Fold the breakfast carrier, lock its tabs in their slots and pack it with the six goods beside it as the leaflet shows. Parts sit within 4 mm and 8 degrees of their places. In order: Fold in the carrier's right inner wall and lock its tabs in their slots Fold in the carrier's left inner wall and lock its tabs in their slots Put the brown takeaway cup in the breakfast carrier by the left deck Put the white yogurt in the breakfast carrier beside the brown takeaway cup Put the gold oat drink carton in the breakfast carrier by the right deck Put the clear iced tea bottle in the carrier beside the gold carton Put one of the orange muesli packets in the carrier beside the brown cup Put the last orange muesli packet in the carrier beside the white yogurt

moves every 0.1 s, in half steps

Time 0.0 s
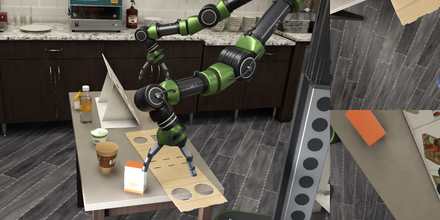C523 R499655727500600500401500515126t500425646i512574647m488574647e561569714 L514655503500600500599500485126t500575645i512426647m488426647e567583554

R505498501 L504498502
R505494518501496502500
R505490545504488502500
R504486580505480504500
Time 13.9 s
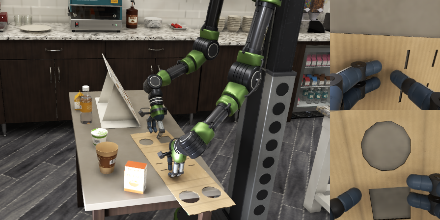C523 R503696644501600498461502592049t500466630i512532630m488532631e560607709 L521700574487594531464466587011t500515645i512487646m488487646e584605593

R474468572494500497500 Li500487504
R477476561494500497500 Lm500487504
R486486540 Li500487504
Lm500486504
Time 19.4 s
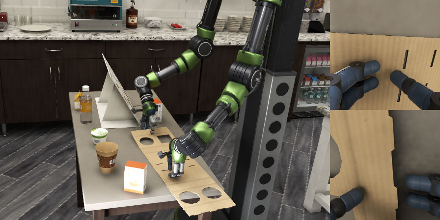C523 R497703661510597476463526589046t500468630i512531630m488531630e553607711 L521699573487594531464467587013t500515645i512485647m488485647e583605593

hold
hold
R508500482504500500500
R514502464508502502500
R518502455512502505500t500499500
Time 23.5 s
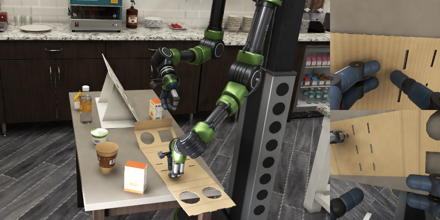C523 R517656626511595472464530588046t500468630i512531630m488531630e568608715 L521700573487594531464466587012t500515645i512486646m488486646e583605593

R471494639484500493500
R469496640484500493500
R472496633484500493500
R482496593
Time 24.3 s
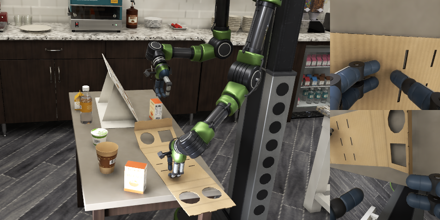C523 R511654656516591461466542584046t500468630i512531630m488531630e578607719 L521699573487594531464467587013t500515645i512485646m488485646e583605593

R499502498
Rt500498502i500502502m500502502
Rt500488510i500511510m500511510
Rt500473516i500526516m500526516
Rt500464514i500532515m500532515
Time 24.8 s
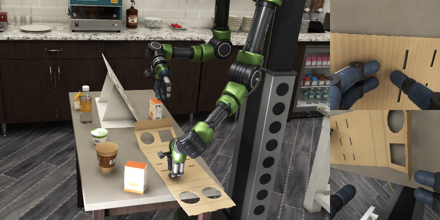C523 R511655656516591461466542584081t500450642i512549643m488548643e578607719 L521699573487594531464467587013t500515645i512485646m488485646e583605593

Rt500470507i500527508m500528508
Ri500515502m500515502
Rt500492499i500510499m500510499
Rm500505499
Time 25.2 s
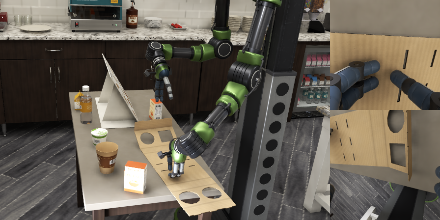C523 R511655656516591461466542584126t500425646i512572647m488572647e578607719 L521699573487594531464467587013t500515645i512485646m488485646e583605593

hold
R497510502497500499500t500509500i500491500m500491500
R494526513495500499500t500512500i500488500m500488500
R489548525491500496500t500511500i500489500m500489500
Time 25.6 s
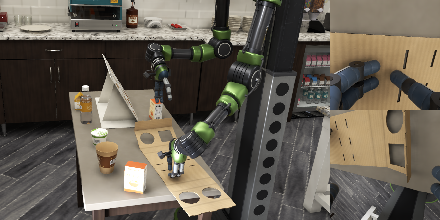C523 R511657657517590459466544583113t500434646i512564647m488564647e578607718 L521699573487594531464467587013t500515645i512485646m488485646e583605593

R484566537488500495500t500510499i500490499m500490499
R481578543487500494500t500511500i500490500m500490500
R481584548485500495500t500511500i500489500m500489500
R481586548485500495500t500512500i500489500m500489500
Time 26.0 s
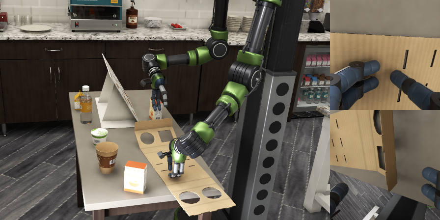C523 R508670665520585451468552579089t500446646i512552647m488552647e574608716 L521699573487594531464467587013t500515645i512485646m488485646e583605593

R481588548484500493500t500511500i500489500m500489500
R485584538484500493500t500511500i500489500m500489500
R491578521485500495500t500512500i500488500m500488500
R501564497488500495500t500512500i500488500m500488500
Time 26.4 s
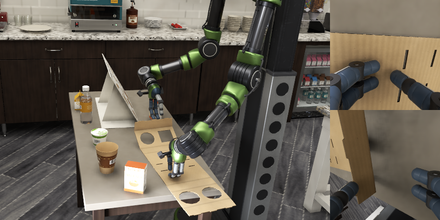C523 R506684671523579443470561573062t500460646i512539647m488539647e563608715 L521699573487594531464467587013t500515645i512485646m488485646e583605593

R508546477491500496500t500503500i500498500m500498500
R514524464t500514497i500489498m500489498
R517504458496500498500t500503499i500498499m500498499 Li500477506
R518488455497500499500t500514497i500489498m500489498
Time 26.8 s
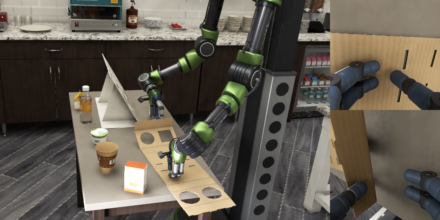C523 R508688665525576440471565571045t500470644i512531646m488531646e559607715 L521699573487594531464467587013t500515645i512485647m488485647e583605593

R520474450495500499500t500498501i500500501m500500501
R520468447495500499500t500497502
R520466442494500497500t500492502
R524470438494500497500t500494501 Li500477505
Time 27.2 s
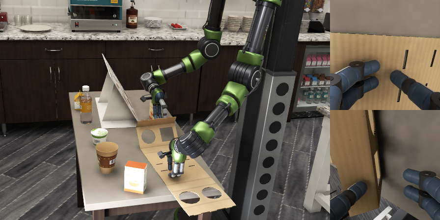C523 R511682656526574438472567569045t500468645i512531647m488531647e564608715 L521699573487594531464467587013t500515645i512485647m488485647e583605593

R527476430494500497500t500495501m500501500
R529484426492500498500
R530492423491500496500
R529500426491502496500
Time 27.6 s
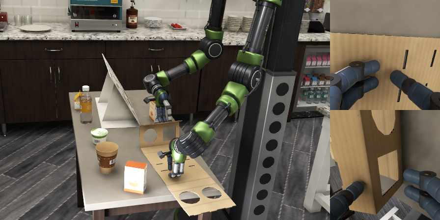C523 R516679644527571435473571565049t500465646i512531647m488531647e566608715 L521699573487594531464467587013t500515645i512485647m488485647e583605593

R527506427491502496500
R528512431494500497500t500501500
R526518437494500497500
R523524443495500499500
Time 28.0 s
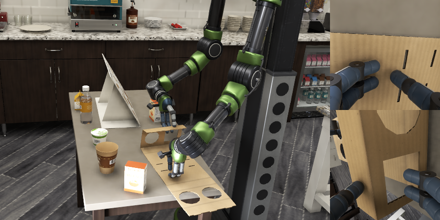C523 R521681633528567432475574562049t500465646i512531647m488531647e564608713 L521699573487594531464467587013t500515645i512485647m488485647e583605593

R520528447495500499500t500502499
R518528451495500499500
R516524459495500499500t500503499
R511518471
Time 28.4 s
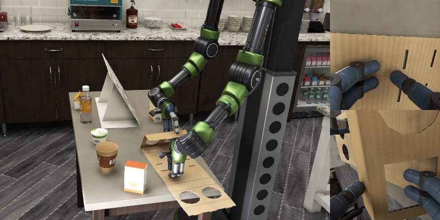C523 R524685626529565430475576560048t500466645i512531647m488531647e560607710 L521699573487594531464467587013t500515645i512485647m488485647e583605593

hold
hold
Lm500476505
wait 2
Rt500500501i500495500m500495500
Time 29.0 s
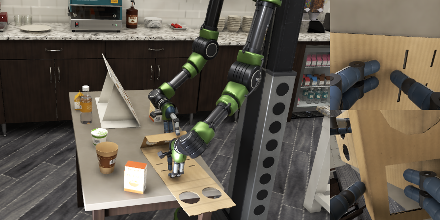C523 R524686624529564429475577559047t500467645i512531647m488531647e558607709 L521699573487594531464467587013t500515645i512485647m488485647e583605593

hold
Ri500495500m500495500
Ri500495500m500495500 Li500478504
Ri500495500m500495500
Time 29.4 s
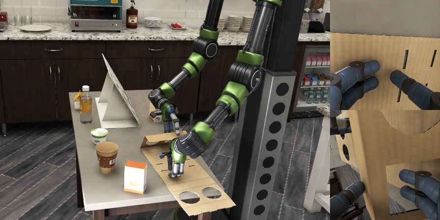C523 R524686624529564429475576559042t500466646i512525647m488525647e558607709 L521699573487594531464467587013t500515645i512485647m488486647e583605593

Ri500495500m500495500
Rt500500499i500495500m500495500
Ri500495500m500495500
Ri500495500m500495500 Li500477505
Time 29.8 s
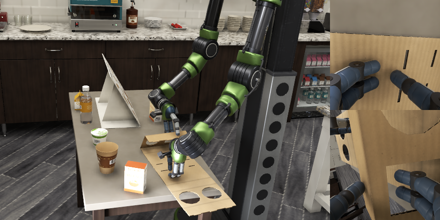C523 R524686624529564429475576560037t500466645i512520647m488520647e558607709 L521700573487594531464467587012t500515645i512486646m488486646e583605593

Ri500495500m500495500
Ri500495500m500495500
Ri500495500m500495500
Ri500495500m500495500
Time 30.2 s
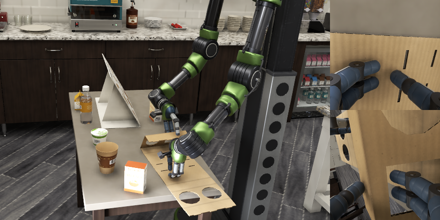C523 R524686624529564429475576560031t500466645i512514647m488514647e558607709 L521700573487594531464467587012t500515645i512486646m488486646e583605593

Ri500494500m500495500
Ri500494500m500495500
Ri500494500m500494500
Ri500494500m500494500
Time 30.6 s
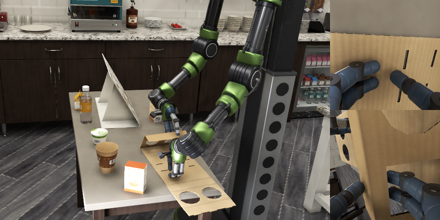C523 R524686624529564429475576560025t500466645i512507647m488508647e558607709 L521700573487594531464467587012t500515645i512486646m488486646e583605593

Ri500499499m500499499 Li500477506
Rt500506499i500497498m500497498 Lm500475506
hold
Rt500506499i500497499m500497499
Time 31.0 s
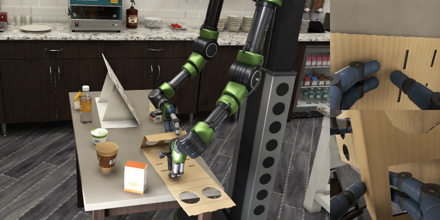C523 R524686624529564429475577559019t500469645i512504645m488505645e558607709 L521699573487594531464467587013t500515645i512485647m488486647e583605593

hold
Rt500504500i500498500
Ri500498500m500499500
Rm500499500
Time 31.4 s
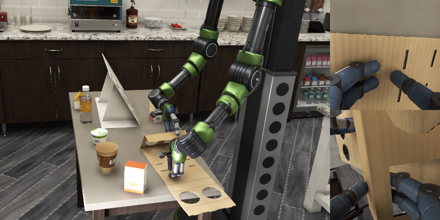C523 R524686624529564429475577559015t500471645i512502645m488504645e558607709 L521699573487594531464467587013t500515645i512485647m488486647e583605593

Rt500504500i500498500m500498500
hold
Ri500498500m500498500
Rt500505499i500497499m500497499
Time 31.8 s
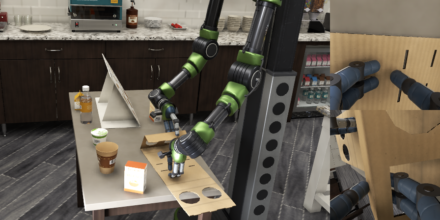C523 R524686624529564429475577559012t500472645i512501645m488502645e558607709 L521699573487594531464467587013t500515645i512485647m488486647e583605593

Rt500506499i500496499m500497499
Rt500507498i500496498m500496499
Rt500507498i500496498m500496499
Rt500507498i500495498m500496499
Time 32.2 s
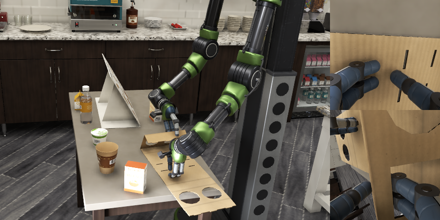C523 R524686624529564429475577559004t500476644i512498644m488498644e558607709 L521699573487594531464467587013t500515645i512485647m488486647e583605593

Rt500507498i500495498m500496498
Rt500507498i500495498m500496498
Rt500507498i500495498m500495498
Rt500508498i500495498
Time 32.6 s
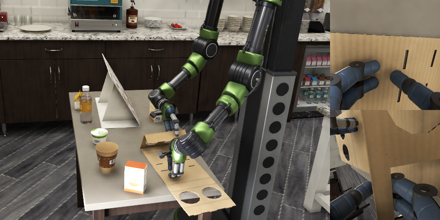C523 R524686624529564429475577559000t500479643i512496644m488496643e558607709 L521699573487594531464467587013t500515645i512485647m488486647e583605593

Rt500508498i500494498m500495498
R502500492504500500500t500509497i500493497m500494497 Li500477505
R506498483512500505500t500510498m500493497
R513496470521500509500t500511497i500492496m500492496
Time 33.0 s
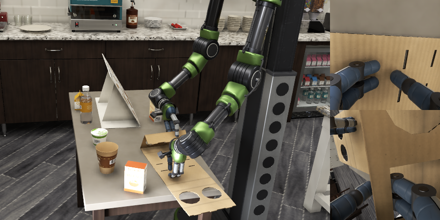C523 R525686623528567432475574562000t500480643i512495644m488496644e559607709 L521699573487594531464467587013t500515645i512485647m488485647e583605593

R517492458530500513500t500512496
R519492452536500514500t500513496i500491495m500490495
R518494455538500515500t500513495i500490494m500489494
R516500459539500517500t500514495i500489494m500488494
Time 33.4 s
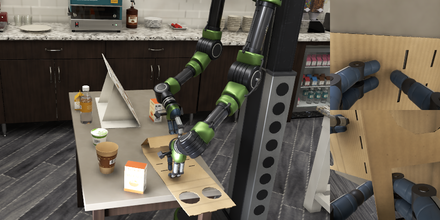C523 R528686617523580445470560574000t500481643i512496644m488496644e564608711 L521699573487594531464467587013t500515645i512485647m488485647e583605593

R515504462539500517500
R514508464539500517500t500515494i500488493m500487493
R512512465539500517500
R512516465539500517500t500517493i500487492m500486491
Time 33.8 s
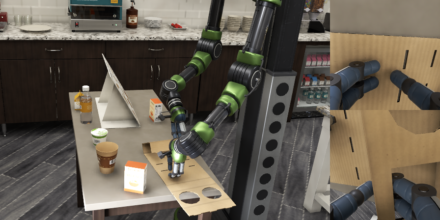C523 R530688611514594468464535587000t500481643i512496644m488496644e563607708 L521699573487594531464467587013t500515645i512485647m488485647e583605593

R513518467540502518500
R512520468540502518500t500518493i500486492m500485491
R510522469542500517500t500519492i500485491m500484490
R509522472538500515500
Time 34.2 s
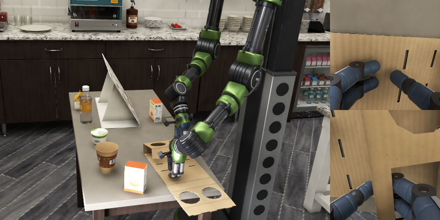C523 R532692607504599491463510592000t500481643i512495644m488495644e561606700 L521699573487594531464467587013t500515645i512485647m488485647e583605593

R508520474533500513500t500520491m500483489
R505514481524500509500t500521491i500484490m500482489
R502508487
Rt500522490i500483489m500481488
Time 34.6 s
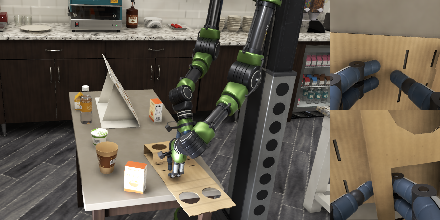C523 R533694605499600503462497593000t500481643i512495644m488495644e558604692 L521699573487594531464467587013t500515645i512485647m488486647e583605593

hold
Rt500523489i500482489m500480487
hold
R499502498503500501500
R499506498505500501500
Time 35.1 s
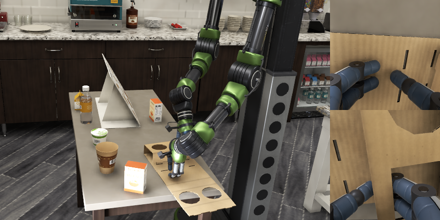C523 R533694605499600504462496593000t500481643i512495644m488495644e558604691 L521699573487594531464467587013t500515645i512485647m488485647e583605593

R497512499509500504500
R497516499512500505500
R497518499512500505500
R499514498
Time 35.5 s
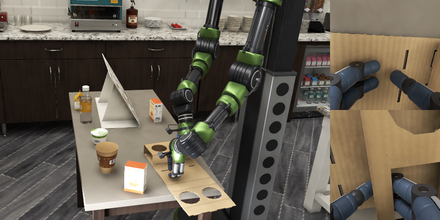C523 R533696605497600509462490592000t500481643i512495644m488495644e558603688 L521699573487594531464467587013t500515645i512485647m488486647e583605593

R499506498
R498500497500500500500
R498500497496500498500m500479486
R498504497494500497500
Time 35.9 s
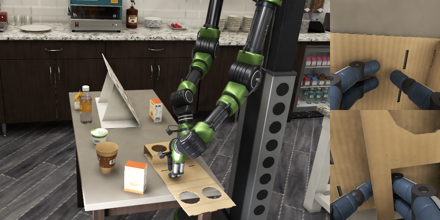C523 R533697605497600509462490592000t500481643i512495644m488495644e557603687 L521699573487594531464467587013t500515645i512485647m488485647e583605593

R500506496492502498500 Lm500475505
R500506496492502498500
R500506496492500498500
R499504494494500497500
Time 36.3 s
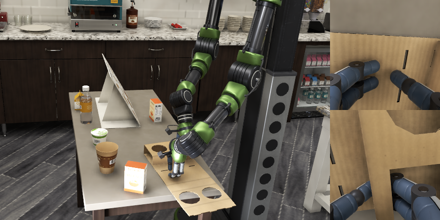C523 R533698605498600505462495593000t500482643i512495644m488495644e558603689 L521699573487594531464467587013t500515645i512485647m488485647e583605593

R499504494494500497500
R500504493493500495500
R500504493491500496500
hold
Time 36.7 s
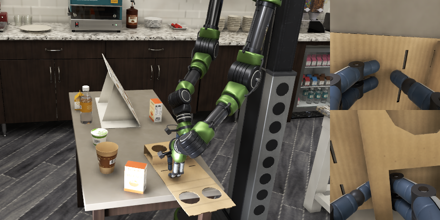C523 R533698605500600501462500593000t500482643i512495644m488495644e558604690 L521699573487594531464467587013t500515645i512485647m488485647e583605593

R500502493
Li500478505
hold
Rt500522490m500478485
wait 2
R501502497500500500500 Li500479505
hold
Lm500477505
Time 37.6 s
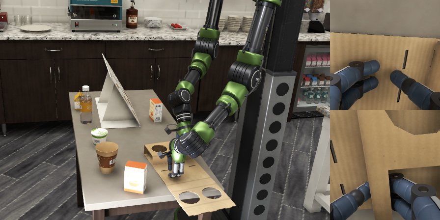C523 R533698605500600500462500593000t500481643i512495644m488495644e558604691 L521699573487594531464467587013t500515645i512485647m488485647e583605593

R500502496 Lm500476506
R499500498
Lm500477506
hold
hold
Lm500476506
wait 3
Rt500518493i500486492m500482488
Rt500507498i500494497m500493496
Rt500499500i500501500m500501500
Rt500498500i500502500m500502500
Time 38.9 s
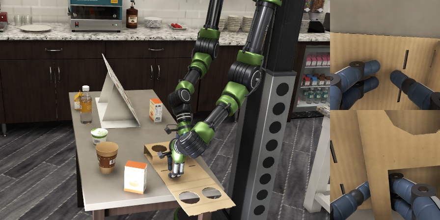C523 R533698605500600500462500593000t500480644i512496644m488496644e558604691 L521699573487594531464467587013t500515645i512486647m488486647e583605593

Rt500497500i500503500m500503500
Rt500496500i500504500m500504500
Rt500487501i500522501m500522501
Rt500487501i500524501m500528502
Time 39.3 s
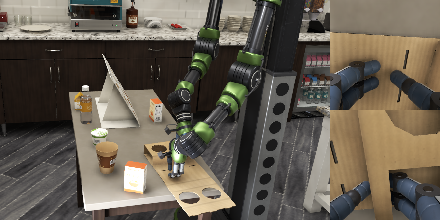C523 R532698605500600500462500593010t500475644i512502645m488502644e558604691 L521699573487594531464467587012t500515645i512486647m488486647e583605593

Rt500491501i500524502m500524502
Rt500499501
Rt500503501
R499500498t500505500
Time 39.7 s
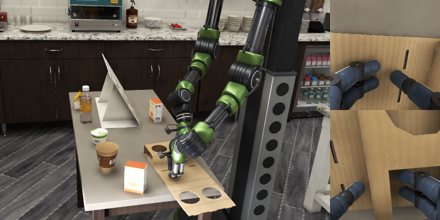C523 R532698605501600500462500593041t500467645i512525646m488525646e558604691 L521699573487594531464467587012t500515645i512486647m488486647e583605593

R499498498t500505500
R497490499t500504500i500501500
R498482504
R495468507503500501500
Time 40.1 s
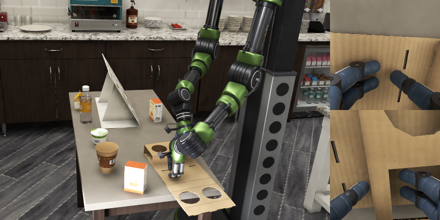C523 R532697605500600500462501593037t500472645i512526647m488526646e558604692 L521699573487594531464467587012t500515645i512486647m488486647e583605593

R494454510505500501500 L506520506m500475505
R497440506506500503500 L504514507
R499432503506500503500 L501504511
R500432500505500501500 L500492516m500476505
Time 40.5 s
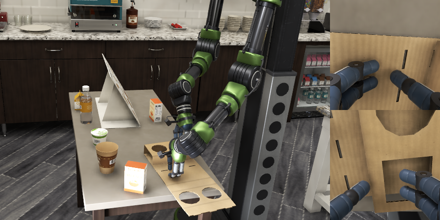C523 R532687606499600502462498593036t500472646i512526647m488526646e560606696 L521699573487594531464467587015t500515645i512483647m488483647e584606593

R502442499505500501500 L499480519
R503462501 L500460516i500485503m500482503
R503480501 L500444512i500492501m500490502
L500434507i500509498m500509498
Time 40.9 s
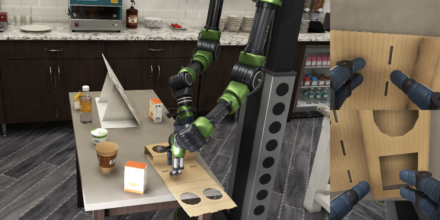C523 R531680606499600505462495592036t500472646i512526647m488526646e561606697 L520695576487594531463467587032t500515645i512467652m488464652e587607598

L500436504i500517496m500519496
L502456503i500517496m500519495
L502476503i500511497m500513497
hold
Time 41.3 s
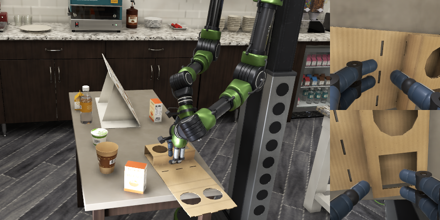C523 R532679606499600505462495592036t500472646i512526647m488526646e561606697 L520685576487594531463466587015t500515645i512483648m488483647e590607601

Lm500503499
hold
hold
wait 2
R503498505
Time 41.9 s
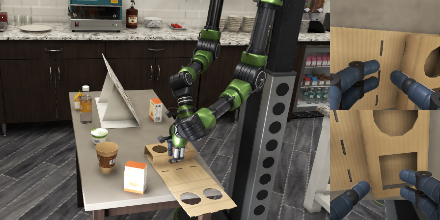C523 R532679606499600505462495592036t500472646i512526647m488526646e561606697 L520685576487594531463466587013t500515645i512485647m488486646e590607601

R504498507
hold
hold
hold
R501500502
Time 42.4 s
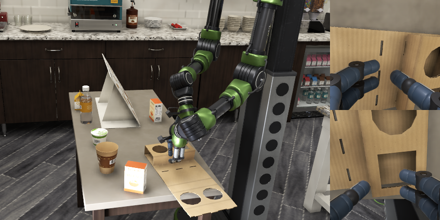C523 R532679607499600505462495592036t500472646i512526647m488526646e561606698 L520685576487594531463466587013t500515645i512485647m488486646e590607601

B498505499
B493513496
B488521492
B484529490
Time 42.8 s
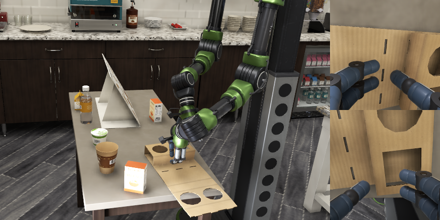C523 R533679605499600504463496593036t500472646i512526647m488526646e565606694 L522685575488594531464467587013t500515645i512485647m488486646e593607597

B480538488
B477545486
B474550483
B472554482
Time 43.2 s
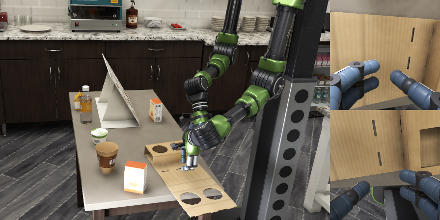C523 R547679591499600505467495594036t500472646i512526647m488526646e581606680 L534685561489594532468466589013t500515645i512485647m488486646e605607582

B470557481
B469559480
B469559480
B470559480
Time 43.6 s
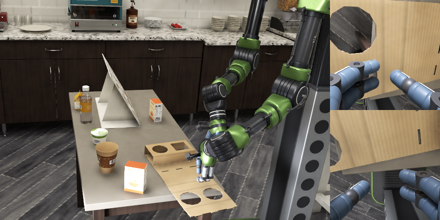C523 R562679573499600505473495596036t500472646i512526647m488526646e601606660 L547685544491594533474466590013t500515645i512485647m488486646e619607560

B471557481
B472553483
B475547484
B478541486
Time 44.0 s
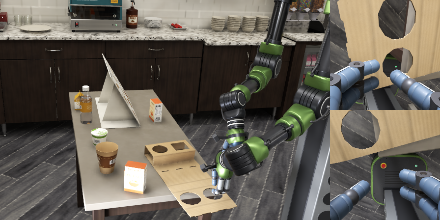C523 R574679557499600505478495597036t500472646i512526647m488526646e619606640 L557685528492594533478466591013t500515645i512485647m488486646e631607540

B482535488
B486527491
B490518494
B495510497
